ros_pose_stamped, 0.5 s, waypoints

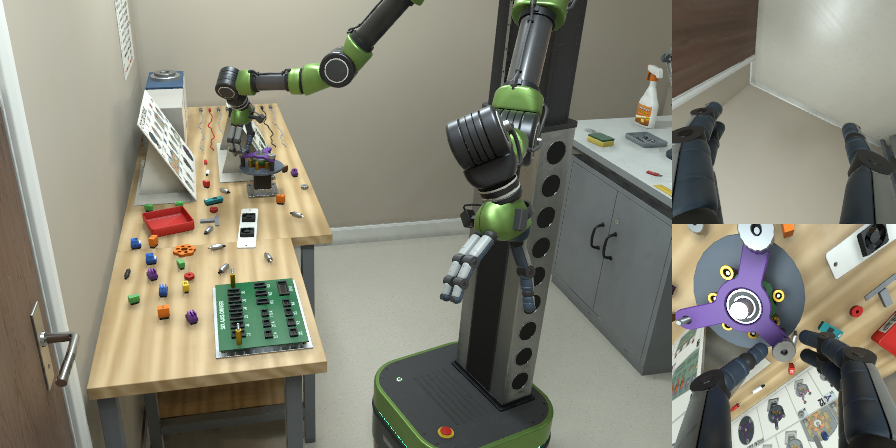R 493 -608 949, 6 4 -100, 77 64 7, 34, tips 0 -26 146, 12 25 147, -12 25 147. L 532 685 1139, 33 34 -88, -94 6 -33, 126, tips 0 75 145, 12 -74 147, -12 -74 147. Base. Camera 1102 1327 1654, -40 -81 -43, -90 44 1
right_pose: {position: {x: 0.4927, y: -0.6076, z: 0.9493}, orientation: {x: 0.426, y: 0.904, z: 0.031, w: 0.018}}
right_gripper: {position: 0.0344}
right_thumb: {thumb_x: 0.0000, thumb_y: -0.0265, thumb_z: 0.1458}
right_index: {index_x: 0.0115, index_y: 0.0247, index_z: 0.1470}
right_middle: {middle_x: -0.0115, middle_y: 0.0253, middle_z: 0.1466}
left_pose: {position: {x: 0.5317, y: 0.6851, z: 1.1387}, orientation: {x: -0.684, y: 0.686, z: 0.004, w: 0.248}}
left_gripper: {position: 0.1261}
left_thumb: {thumb_x: 0.0000, thumb_y: 0.0752, thumb_z: 0.1454}
left_index: {index_x: 0.0115, index_y: -0.0741, index_z: 0.1465}
left_middle: {middle_x: -0.0115, middle_y: -0.0741, middle_z: 0.1465}
base: {forward: 0.0000, left: 0.0000, turn_left: 0.000}

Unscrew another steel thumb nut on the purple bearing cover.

right_pose: {position: {x: 0.4915, y: -0.6073, z: 0.9493}, orientation: {x: 0.761, y: 0.648, z: 0.023, w: 0.025}}
right_gripper: {position: 0.0342}
right_thumb: {thumb_x: 0.0000, thumb_y: -0.0263, thumb_z: 0.1457}
right_index: {index_x: 0.0115, index_y: 0.0251, index_z: 0.1465}
right_middle: {middle_x: -0.0115, middle_y: 0.0256, middle_z: 0.1466}
left_pose: {position: {x: 0.5318, y: 0.6835, z: 1.1396}, orientation: {x: -0.684, y: 0.686, z: 0.004, w: 0.248}}
base: {forward: 0.0000, left: -0.0001, turn_left: -0.001}
